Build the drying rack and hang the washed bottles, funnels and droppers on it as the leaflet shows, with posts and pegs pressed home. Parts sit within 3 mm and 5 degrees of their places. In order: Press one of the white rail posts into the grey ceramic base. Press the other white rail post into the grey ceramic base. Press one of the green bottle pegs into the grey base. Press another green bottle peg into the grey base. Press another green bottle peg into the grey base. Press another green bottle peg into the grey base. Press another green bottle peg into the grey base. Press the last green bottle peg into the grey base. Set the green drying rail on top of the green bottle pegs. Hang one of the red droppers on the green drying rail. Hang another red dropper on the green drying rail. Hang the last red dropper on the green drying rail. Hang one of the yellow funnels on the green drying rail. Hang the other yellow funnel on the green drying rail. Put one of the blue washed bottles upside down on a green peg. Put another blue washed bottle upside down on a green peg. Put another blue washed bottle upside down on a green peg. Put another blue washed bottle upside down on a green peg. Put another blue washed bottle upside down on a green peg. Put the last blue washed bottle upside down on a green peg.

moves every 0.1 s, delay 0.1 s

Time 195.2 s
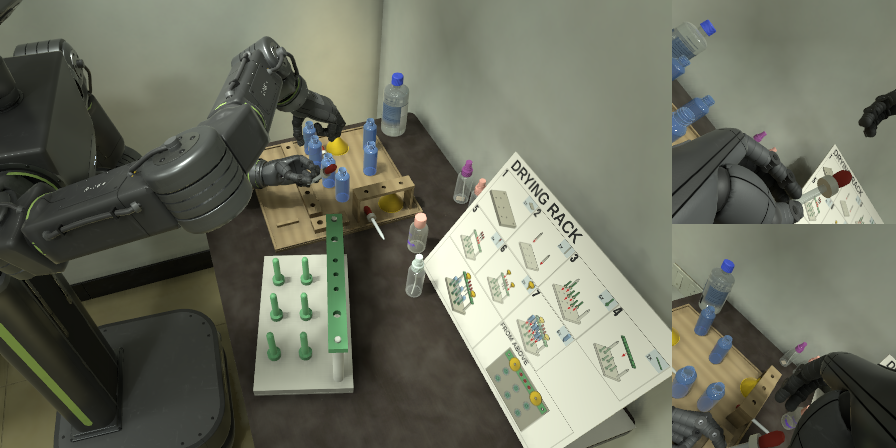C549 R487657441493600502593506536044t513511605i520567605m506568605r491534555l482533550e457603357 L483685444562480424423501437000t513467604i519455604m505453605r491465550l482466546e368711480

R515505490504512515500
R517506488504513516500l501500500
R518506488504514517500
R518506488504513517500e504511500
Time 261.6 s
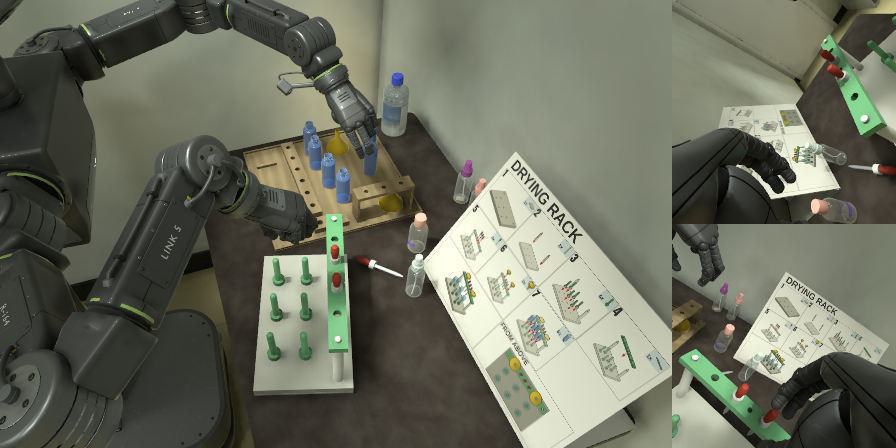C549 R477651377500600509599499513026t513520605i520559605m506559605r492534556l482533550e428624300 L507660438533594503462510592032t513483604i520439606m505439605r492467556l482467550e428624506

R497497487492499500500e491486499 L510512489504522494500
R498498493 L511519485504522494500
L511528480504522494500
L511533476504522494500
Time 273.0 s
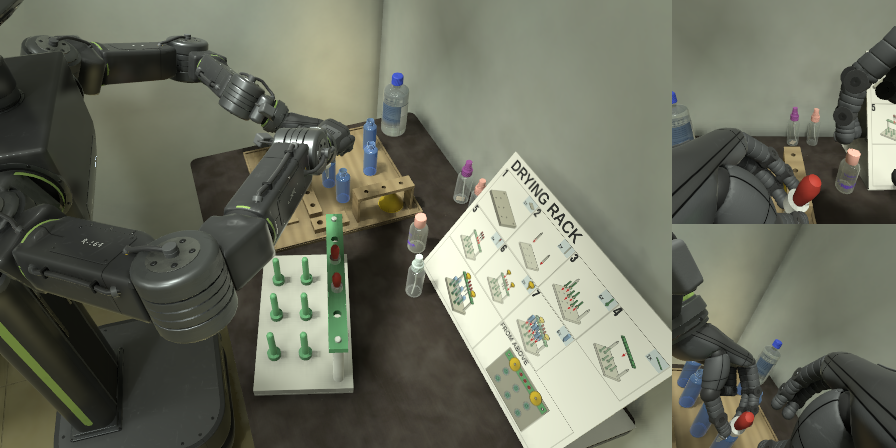C549 R492663437498593537551469581026t513520605i520559605m506559605r492534556l482533550e455618331 L490678449540573445418502443012t513476604i520449605m505454605r491466551l482466546e411663520

R497508516
hold
R499502504
hold
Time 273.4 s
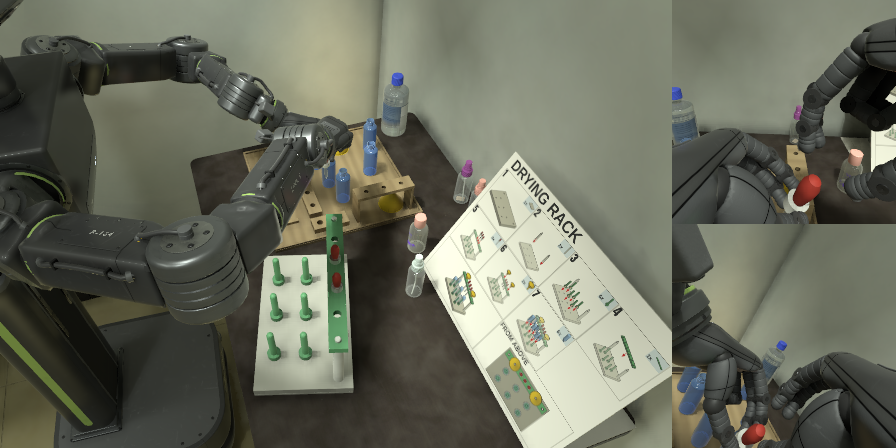C549 R491665442498593537551469580026t513520605i520559605m506559605r492534556l482533550e458618337 L490678449541572444419501441012t513476604i520449605m505454605r491466551l482466546e411664520

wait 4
R498499499 L500500499
R499500498
hold
R499500499
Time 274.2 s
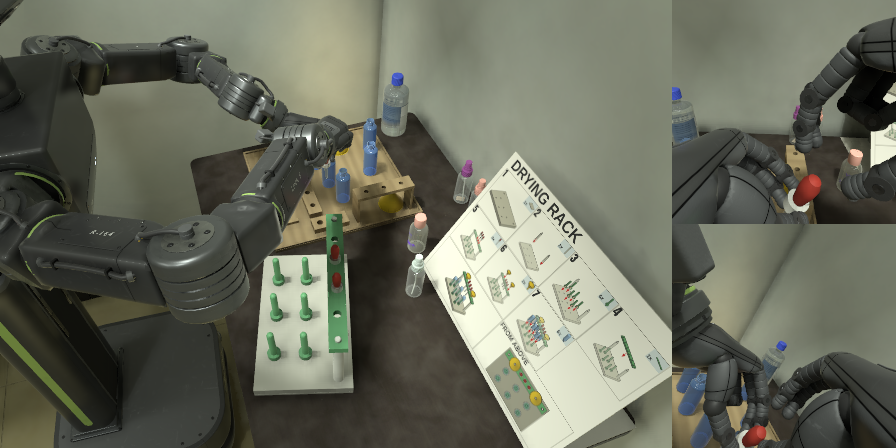C549 R491665442498593537551469580026t513520605i520559605m506559605r492534556l482533550e458618337 L490678449541572444419501441012t513476604i520449605m505454605r491466551l482466546e411664520

hold
hold
R497504503t500504499i500499500m500499500
R496509505t500505499i500498500m500498500r500500498l500501499e503501507
R496514507t500502500i500499500m500499500r499500500l501500500e504503509
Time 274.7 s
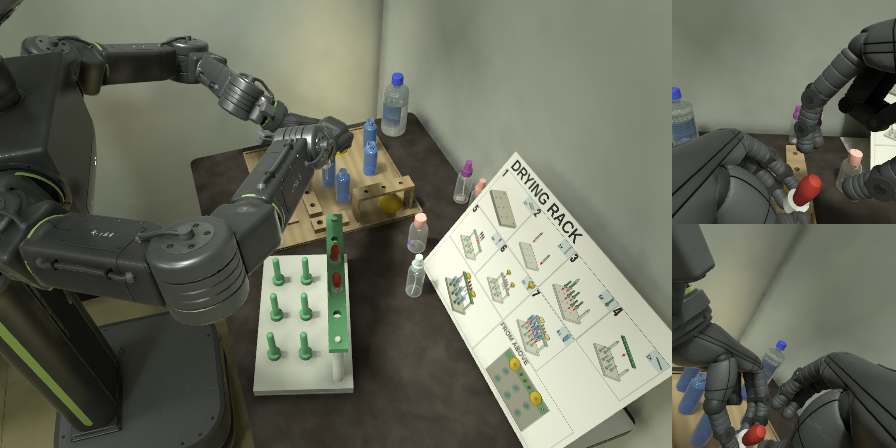C549 R492666442498593537551469580025t513521605i520559605m506559605r492534556l482533550e458619337 L490678449541572444419501441012t513476604i520449605m505454605r491466551l482466546e411664520

R497515507t500503500i500499500m500498500r500500499l500500499e504505509
R498515506t499498500m500499500r500500501l500500501e504507508
R499512505
R499509504
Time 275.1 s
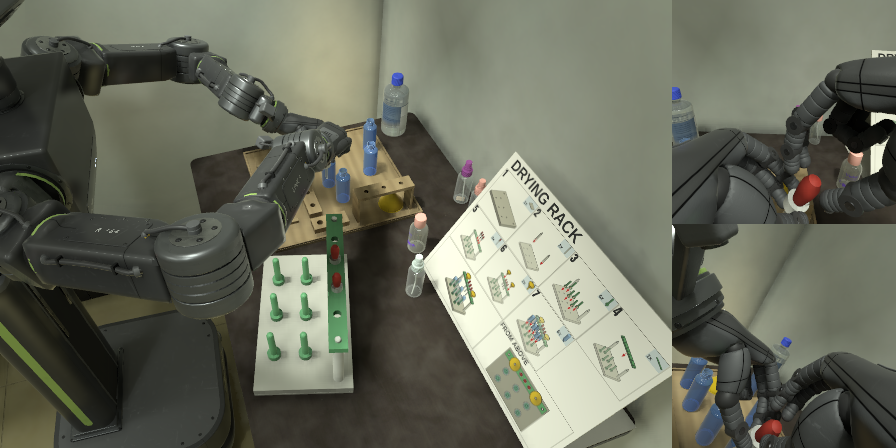C549 R491671445498593537551469580020t513524604i520557605m506557605r492534555l482533549e459620340 L490678449541572444419501441012t513476604i520449605m505454605r491466551l482466546e411664520

R498507503t500499500
hold
hold
hold
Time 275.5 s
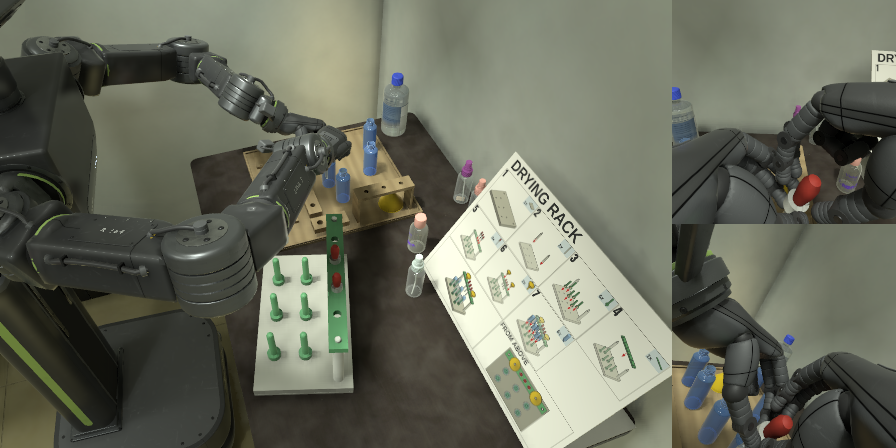C549 R491673446498593537551469580022t512522604i520557605m506556605r492534556l482533550e460622341 L490678449541572444419501441012t513476604i520449605m505454605r491466551l482466546e411664520

hold
Rt500504500i500495500m500495500
hold
Rt500504500i500495500m500495500
Rt500504500i500495500m500495500
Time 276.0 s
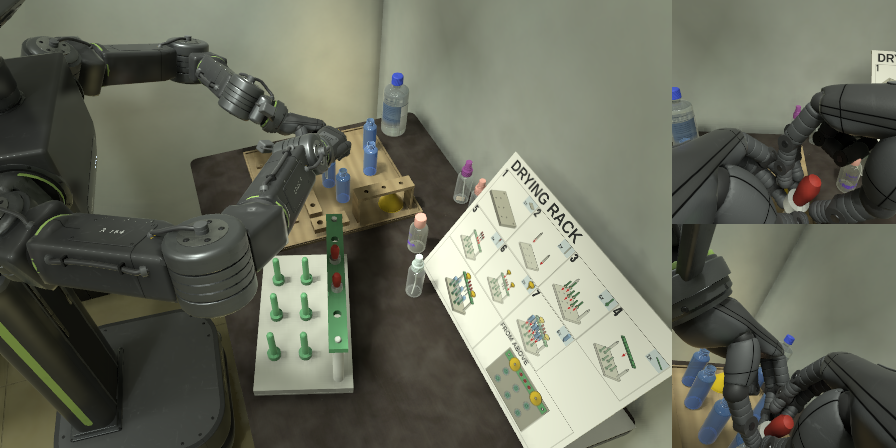C549 R491674446498593537551469580016t512525604i520553605m506553605r492534556l482533550e460622341 L490678449541572444419501441012t513476604i520449605m505454605r491466551l482466546e411664520

Rt500504500i500495500m500495500
Rt500499500i500494500m500497500
Ri500494500m500500499
Ri500494500
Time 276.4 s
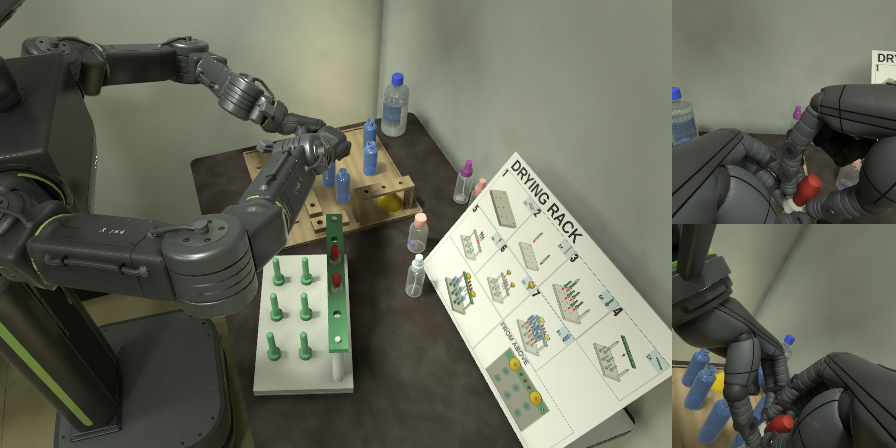C549 R491674446498593537551469580010t513526605i520548606m506549606r492534556l482533550e460622341 L490678449541572444419501441012t513476604i520449605m505454605r491466551l482466546e411664520

Rt501507499i499499499m500497499r500500499l500500499
Ri499499498m499496499r500500498l500500498
Rt500506499r500500497
Ri500498499m500496499l501500498
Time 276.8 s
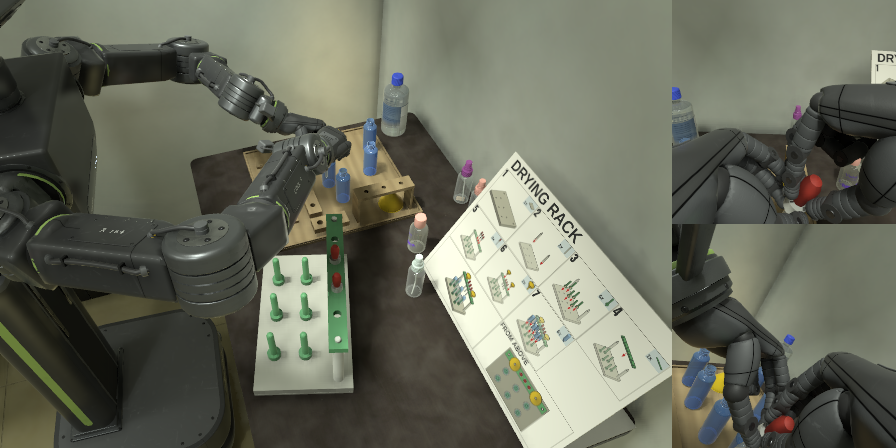C549 R491674446498593537551469580008t513527605i520545605m505549605r492534555l482533549e460622341 L490678449541572444419501441012t513476604i520449605m505454605r491466551l482466546e411664520

Rt500503499m500497499
Rt500501500i500499500m500499500r500500501l500500501
Rt500499500i500501500m500501500
Rt500499500i500502500m500502500
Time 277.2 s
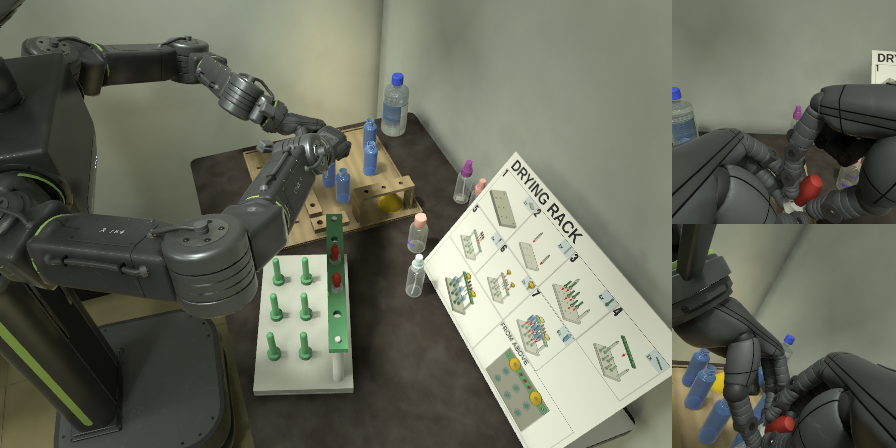C549 R491674446498593537551469580008t512527605i520545605m505549606r492534553l482533548e460622341 L490678449541572444419501441012t513476604i520449605m505454605r491466551l482466546e411664520

Rt500498500i500503500m500502500
Rt500498500i500503500m500503500
Rt500496500i500506500m500505500
Rt500499500i500507500r500500501
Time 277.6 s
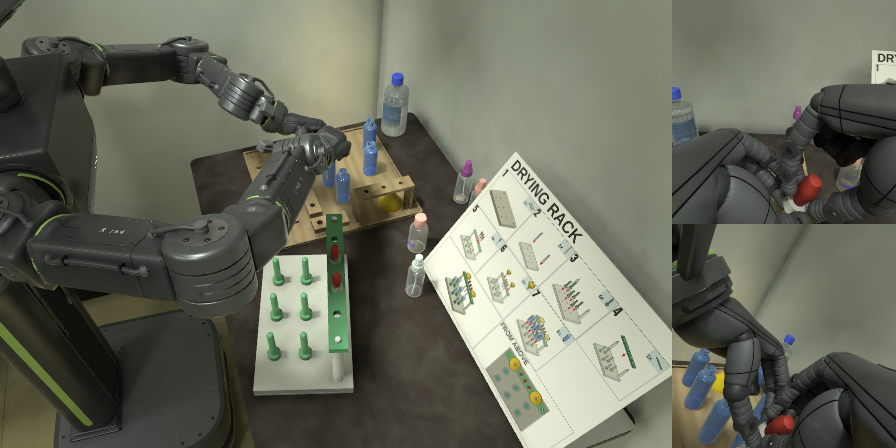C549 R491674446498593537551469580013t512524605i520548605m505551606r492534554l482533549e460622341 L490678449541572444419501441012t513476604i520449605m505454605r491466551l482466546e411664520

Rl500500501
Rr500500501
R499500500m500501500r500500501
R500500499
R501501498l501500500
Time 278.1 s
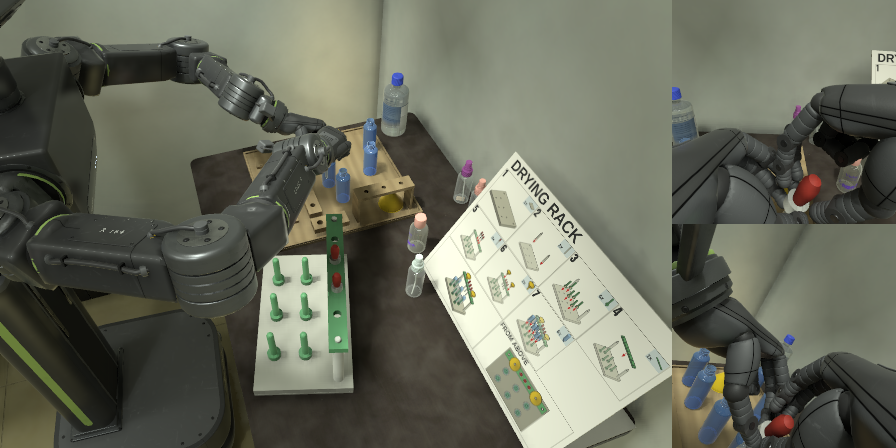C549 R491674446498593537551469580019t512523605i520555605m505554605r492534555l482533550e460622341 L490678449541572444419501441012t513476604i520449605m505454605r491466551l482466546e411664520

Rm500502500
hold
hold
hold
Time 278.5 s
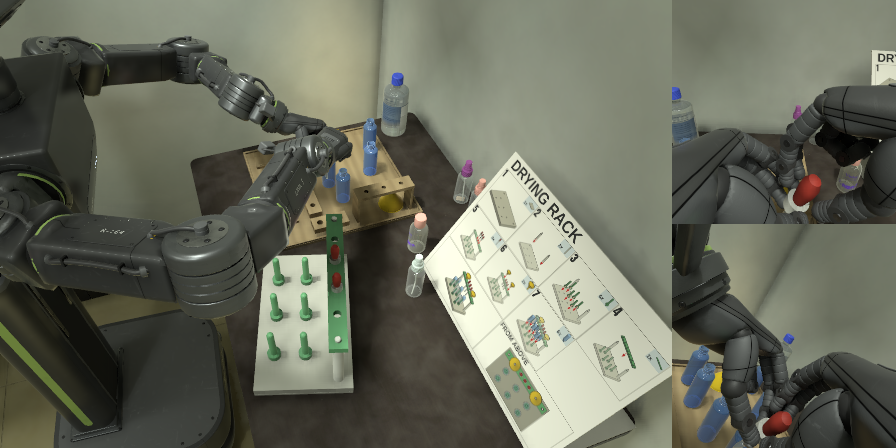C549 R491674445498593537551469580020t512523605i520555605m505556605r492534555l482533550e460622341 L490678449541572444419501441012t513476604i520449605m505454605r491466551l482466546e411664520

Rt500506499i500496500m500496500
hold
Rt500506500i500495500m500495500
Ri500495500m500495500
Rt500498500i500495500m500495500
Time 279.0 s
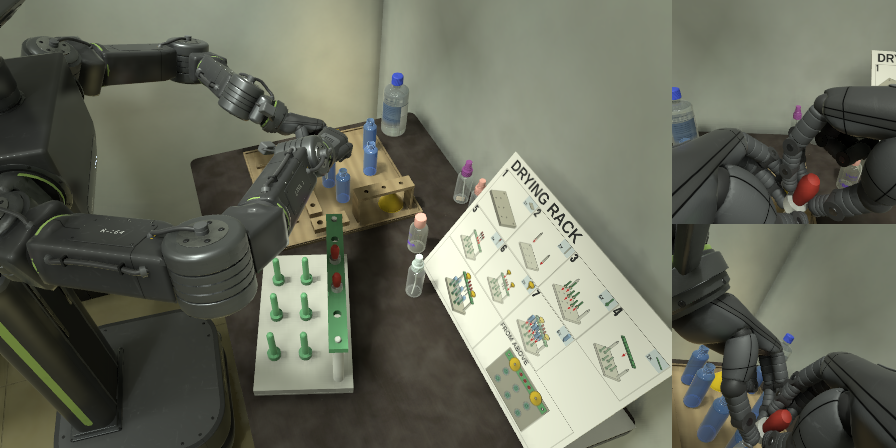C549 R491674445498593537551469580010t512528605i520551605m505551605r492534555l482533550e460622341 L490678449541572444419501441012t513476604i520449605m505454605r491466551l482466546e411664520

Ri499500500m500495500 Li499503500m500503499
Rm500495500
Rm500497500
Rt501506499i500496499m500499499r500500499
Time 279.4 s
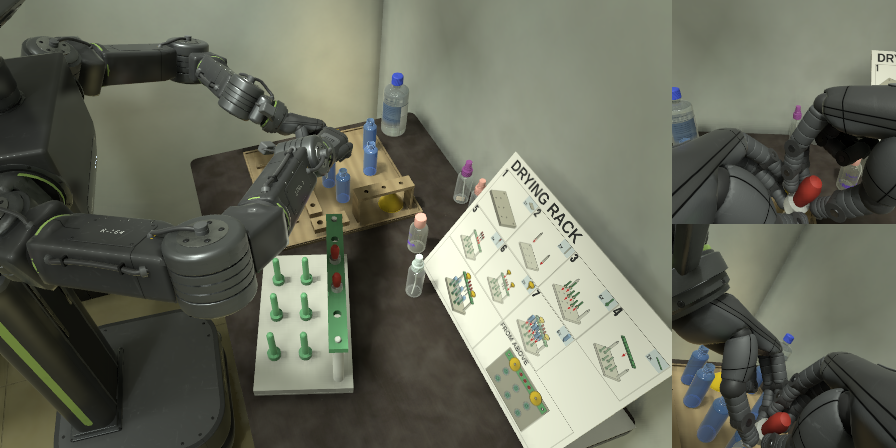C549 R491674445498593537551469580010t512526605i520550606m505545606r492534555l482533550e460622341 L490678449541572444419501441012t513476604i520449605m505454605r491466551l482466546e411664520

Rr500500498l500500498
Rr500500497
Ri499496499m500499499l500500498
Rr500501498l500500498 Lt501496499i500501499m500501499
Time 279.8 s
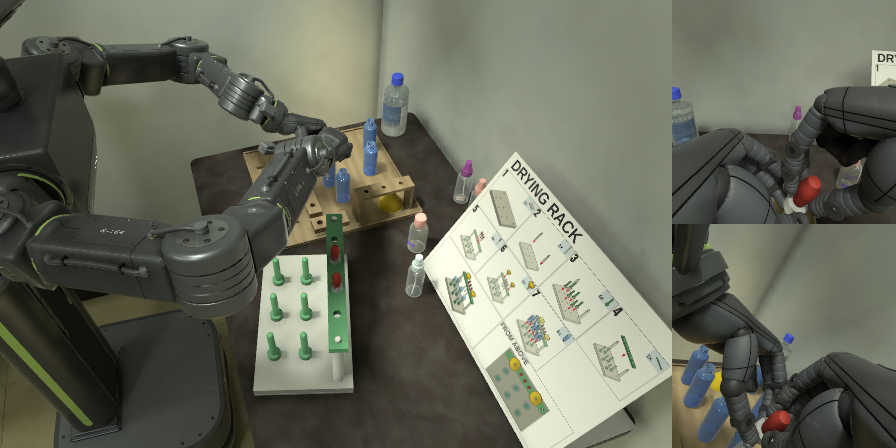C549 R491674445498593537551469580007t513528604i520549605m505546605r492534553l482533548e460622341 L490678449541572444419501441012t513477604i520450605m505454605r491466551l482466546e411664520

Lt500499500i500501500
Rr500501499 Lt500501500i500499500m500499500
Lt500501500i500499500m500499500
Lt500502500i500498500m500498500
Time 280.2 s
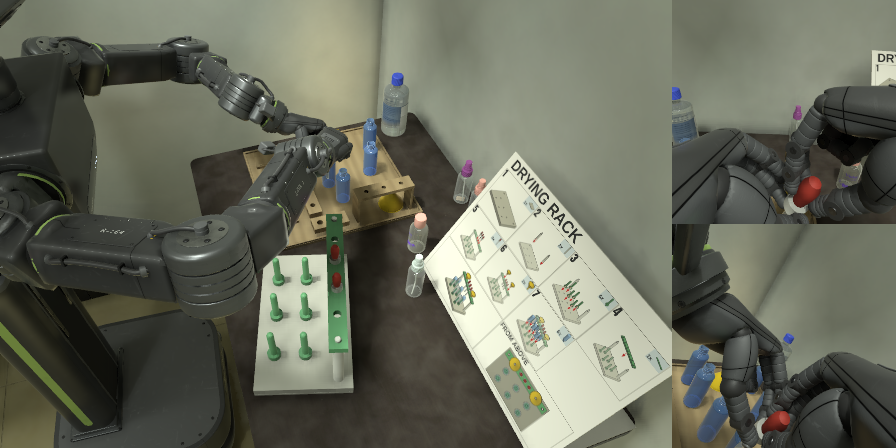C549 R491674445498593537551469580007t512528605i520549606m505545605r492535552l482533546e460622341 L490678449541572444419501441014t512478604i520449605m505454605r491466551l482466546e411664520

Lt500503500i500497500m500497500
Lt500506500i500493500m500492500r500500501l500500501
Li500492500m500487500r500500502
Lt500502500l500500501
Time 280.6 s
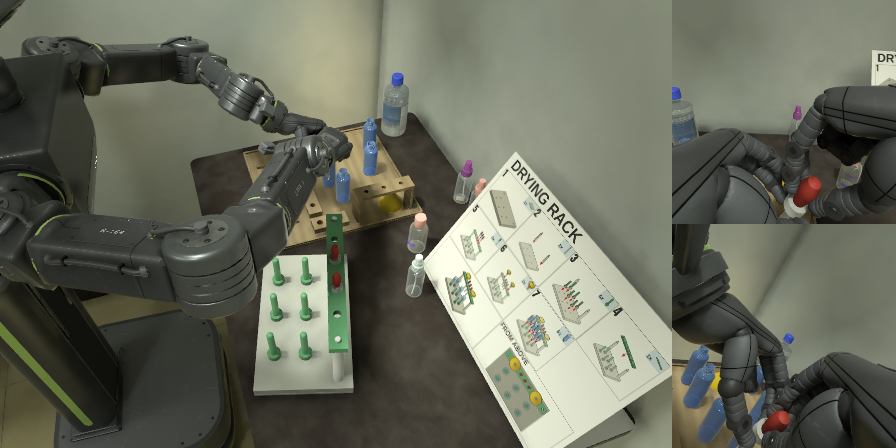C549 R491674445498593537551469580007t512528605i520549606m505545604r492535551l482533546e460622341 L490678449541572444419501441024t512482604i520443605m505448605r491466551l482466546e411664520

Lt500499500m500494500r500500502l500500501
Ll500500501
Lr500500502l500500501
hold
R500498496 Ll501500501
R502496492
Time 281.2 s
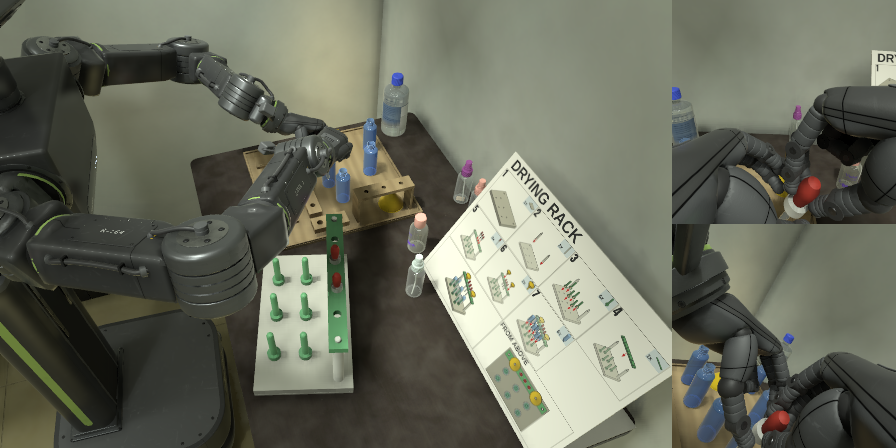C549 R491674445498593537551469580007t512528605i520549606m505545604r492535551l482533546e460622341 L490678449541572444419501441030t512482604i520439605m505439605r491466554l481466548e411664520

R504494486t501505499m500500501l500501500 Lr500501501
R506492482 Ll500501501
R506491481499503500500e494492488
R507489481497506501500
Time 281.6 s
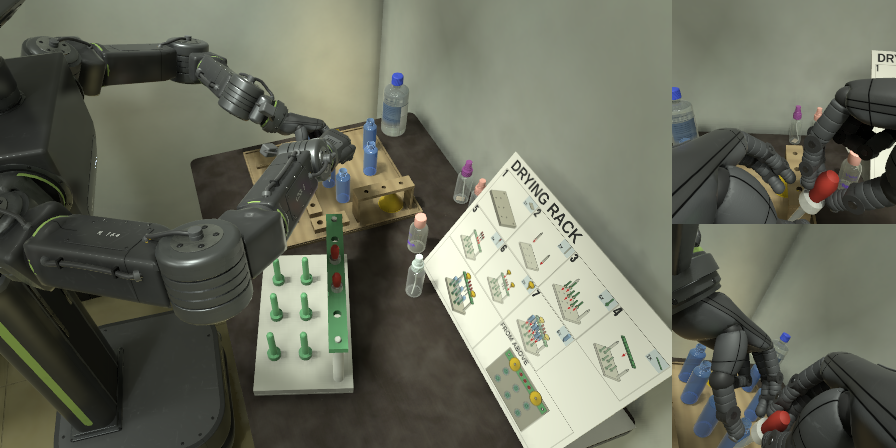C549 R493672442498593537551469580007t513528605i520549606m505546605r492535551l482534546e458621338 L490678449541572444419501441030t512482604i520439605m505439605r491466556l482466549e411664520

R507486480496511502500 L499499503501500501500
R508483478494514503500 L499499507503501501500
R509481474493517503500 L500498513505503502500
R510480472492519503500 L501497519508504504500
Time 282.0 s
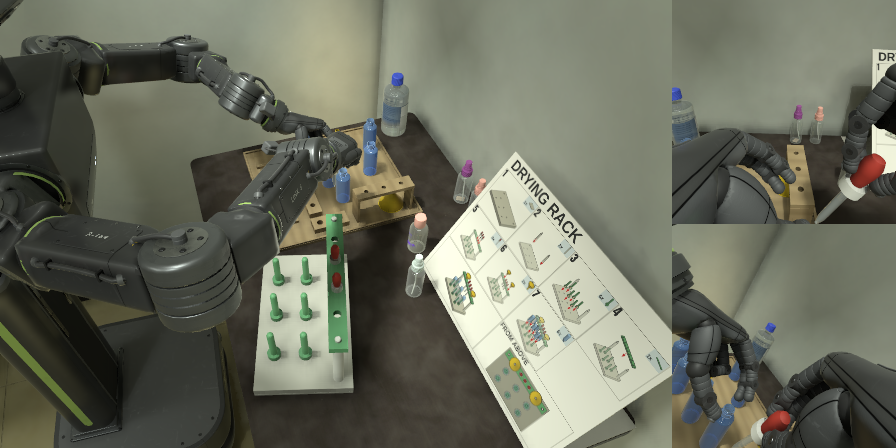C549 R496668435500594534559473576007t513528605i520549606m505546606r492535551l482534546e456617334 L490678450540573445419501442030t512482604i520439605m505439605r491467556l482467550e411663520

R510480471492520503500i499495498m500499499r500500499 L502496526511506505500
R510479471492520503500t501506498l500500499 L502496531513507506500
R510479470492520503500t501507498i499494498m500498499e490481495 L503495535515508507500
R509480470492520504500r500500499 L504495538517508508500
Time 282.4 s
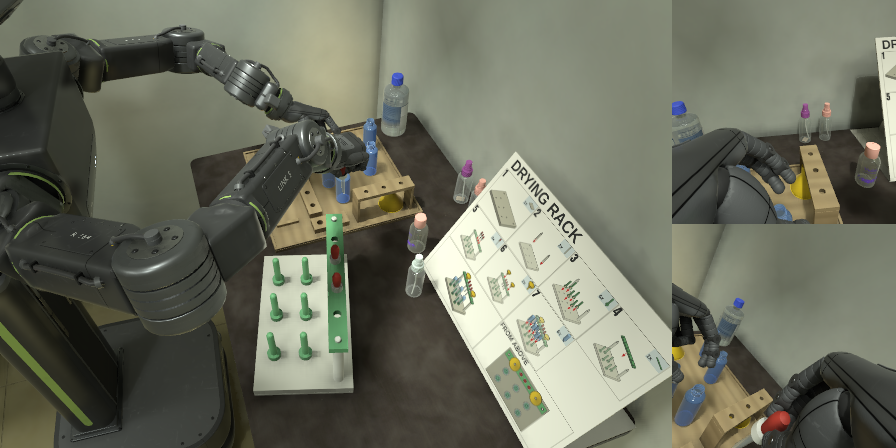C549 R500662425503597525576481563007t512528605i520548605m505545605r492535551l482534546e452612330 L491677457533581451415503447030t512482604i520439605m505439605r491467556l482467550e409659524

R508483465491520504500 L504495539518509509500
R506487460491520504500 L504495540518509509500e497477509
R503492453491521503500 L503496541518509509500
R500497448492521503500e485495482 L503499542518509508500
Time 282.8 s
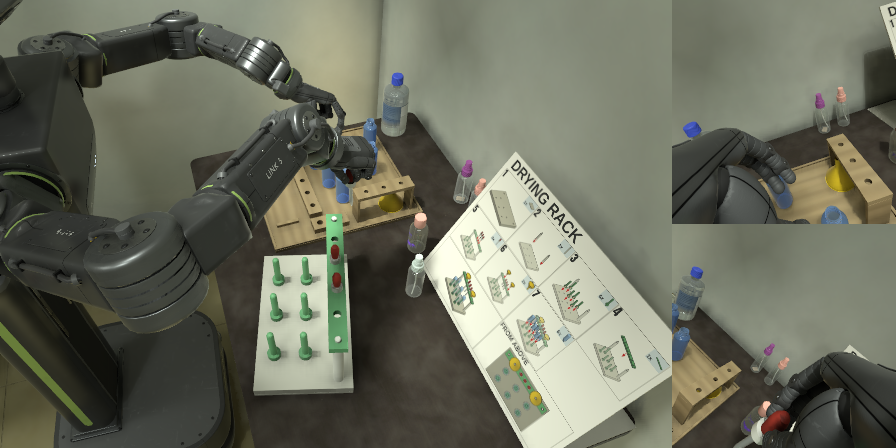C549 R503656413503599515589490545006t512528604i520548605m505545605r492535550l482534545e449607327 L492676471520592466410504457030t512482604i520439605m505439605r491467556l482467550e408651527

R499500447492520503500e485497481 L504506544516509507500
R498502449492518504500e486499482 L506512546515508507500
R498503456493516504500e489500486 L508517548514507506500
R497502464494513503500 L509519549513506506500
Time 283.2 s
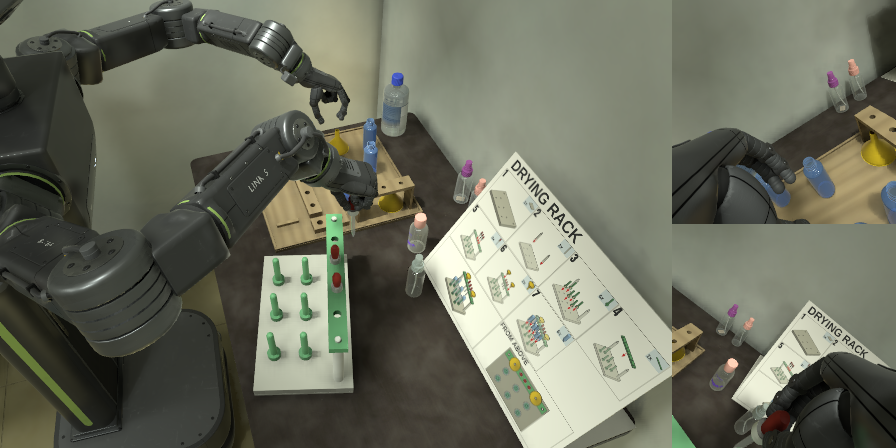C549 R503656395502600506597496523006t512528604i520548605m505545605r492535550l482534545e443606320 L494678486509598483406503467030t512482604i520439605m505439605r491467556l482467550e406647530

R493502473495509502500 L508521544512506505500
R490502481497505501500 L505522537511505505500
R486504487498503501500 L503524526
R484504490t502506499m500501500 L501526516504502501500
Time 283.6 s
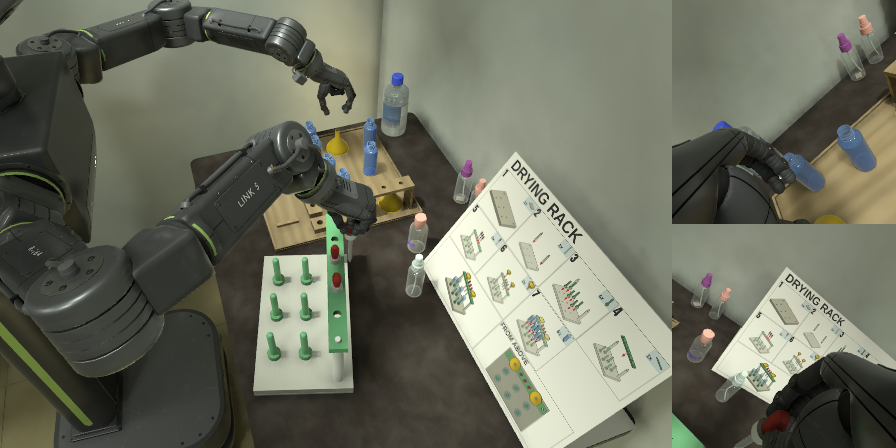C549 R502657385500600501599500511006t512528604i520548605m505544605r492535550l482534545e440606316 L496685502501600496403500474030t512482604i520439605m505439605r491467556l482467550e405647531

R485504493 L500527508
R487503495m499500500 L499527503501500500500
R491502497m500499500r500500501 L499522501
L498516500
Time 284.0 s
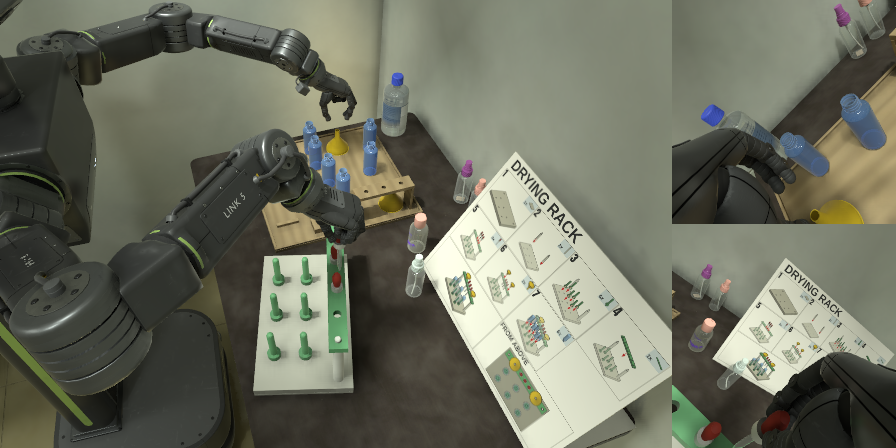C549 R497658382500600500600500510006t512528605i520548605m505545605r492535550l482534545e437608312 L497694506500600500403500476030t512482604i520439605m505439605r491467556l482467550e404650530

L499509500
hold
hold
hold
